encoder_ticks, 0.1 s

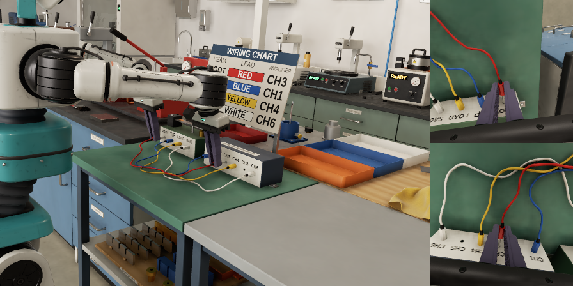R joints 86 24 -92 78 -105 77 -123, 592 -118 47, 24 0 -97, 1 100 0, 12. L joints 95 37 -107 81 86 -66 45, 599 230 46, 25 0 -97, 1 100 0, 12. Torso joints 383. Base. Camera -318 -1102 471, 65 71 -26, 75 -66 6
3021,2318,998,2934,857,2929,647,12,3129,2471,826,2970,3026,1295,2560,12,383,0,0,2048

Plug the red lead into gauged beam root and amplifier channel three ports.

3028,2310,1002,2915,861,2932,635,0,3149,2456,802,2945,3055,1304,2543,0,377,0,0,2048
